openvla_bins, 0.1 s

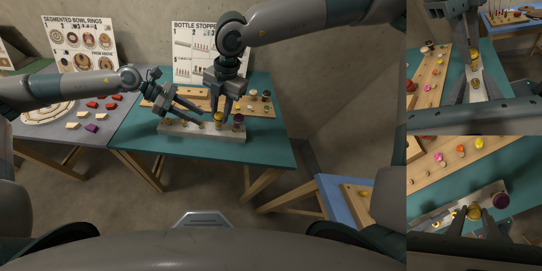R 61 -71 510, 0 59 80, 76 52 -38, 39. L -14 -72 524, 84 40 36, -13 79 -59, 42. Base. Camera 470, 0 -60 -80

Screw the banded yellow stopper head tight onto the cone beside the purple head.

128 128 127 128 138 141 58 128 128 128 128 128 128 84 128 128 128
